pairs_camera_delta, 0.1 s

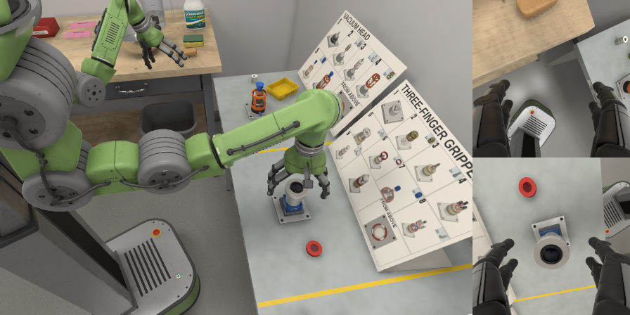R 157 77 697, 1 66 75, -100 -5 6, 118, tips 19 -67 147, 18 68 147, -18 67 147, -18 -67 147. L -271 -371 1042, 31 48 82, 92 7 -39, 126, tips 18 74 147, 18 -74 147, -18 -74 147, -18 74 147. Base. Camera 690, 0 -65 -76

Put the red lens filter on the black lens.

R: position x=+1 y=-9 z=-23 rotation rx=+0.3 ry=-1.7 rz=-8.0 grip=-16 thumb thumb_x=+0 thumb_y=+8 thumb_z=+0 index index_x=+0 index_y=-11 index_z=+0 middle middle_x=+0 middle_y=-11 middle_z=+0 ring ring_x=+0 ring_y=+11 ring_z=+0 | L: position x=+0 y=+0 z=+0 rotation rx=+0.0 ry=+0.1 rz=-0.1 | base forward=+0 left=+0 turn_left=+0.0
